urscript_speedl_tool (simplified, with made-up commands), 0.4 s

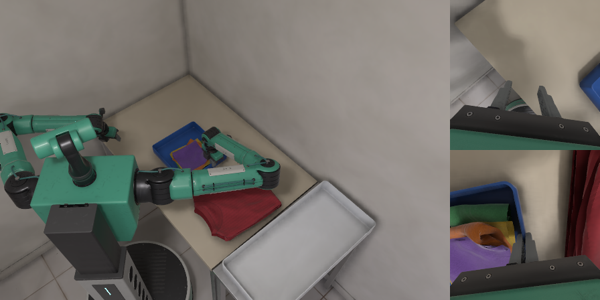R -62 1500 1084, 0 100 0, 65 0 -76, 4. L -566 1438 1194, 12 93 35, 98 -6 -18, 50. Base. Camera 1543, 0 79 61, 100 0 0

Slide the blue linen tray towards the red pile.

right: speedl(in_tool([0.004, 0.011, 0.000, 0.00, 0.00, 0.00]), a=5)
right: rq_move(245)
left: speedl(in_tool([0.000, 0.000, 0.000, 0.00, 0.00, 0.00]), a=5)
left: rq_move(140)
set_base([0.000, 0.000, 0.000])
